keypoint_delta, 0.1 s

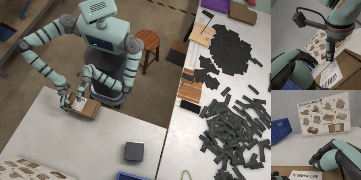R -318 1145 358, 72 56 -42, -50 -1 -87, 0, tips 11 43 101, 17 38 103, 3 40 102. L -270 1128 438, -12 79 -60, 18 61 77, 60, tips 11 1 102, 17 -72 105, 3 -71 105. Base. Camera 1992, 9 91 41, 100 -10 0

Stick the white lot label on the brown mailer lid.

R499503500500501500500501500t506523485i499485491m501494497 L500500499502504505500498497t501500501i500499500m500499500 B500500500
